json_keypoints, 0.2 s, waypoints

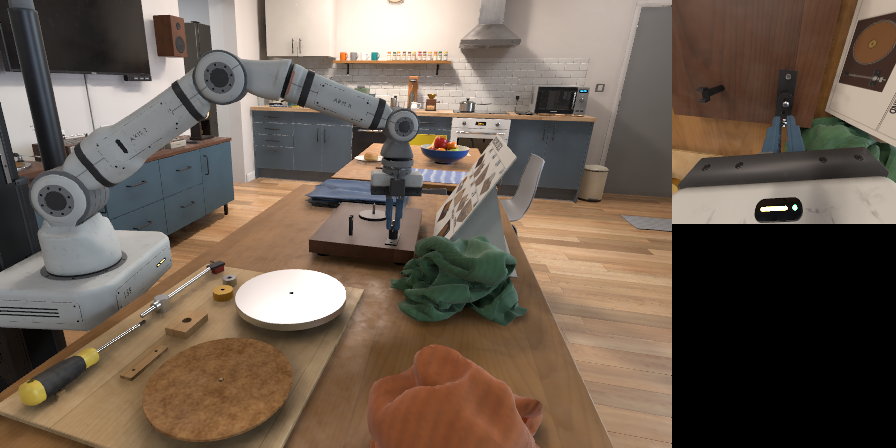R 742 99 96, 0 0 -100, 100 0 0, 8. Base. Camera 649 -790 401, -4 94 -33, 100 5 2
{"arm": {"points": [742.1, 99.0, 215.6, 727.7, 98.9, 95.6, 755.5, 98.8, 95.5]}, "base": [0.0, 0.0, 0.000]}

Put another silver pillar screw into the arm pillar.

{"arm": {"points": [741.5, 98.0, 201.3, 731.2, 98.1, 81.4, 751.5, 98.0, 81.3]}}
